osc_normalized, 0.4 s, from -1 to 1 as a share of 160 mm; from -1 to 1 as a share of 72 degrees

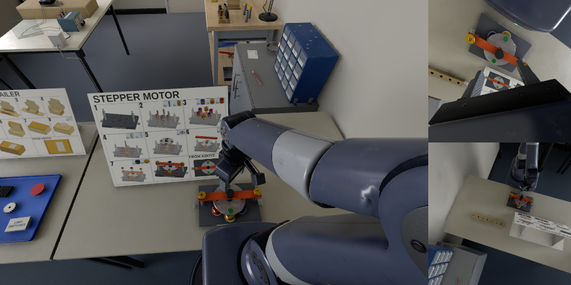R 276 77 225, -1 0 -100, -71 70 0, 70. Base. Head -3 53. Camera 14 149 758, 60 -4 -80, -6 -100 0

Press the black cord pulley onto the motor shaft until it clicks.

done
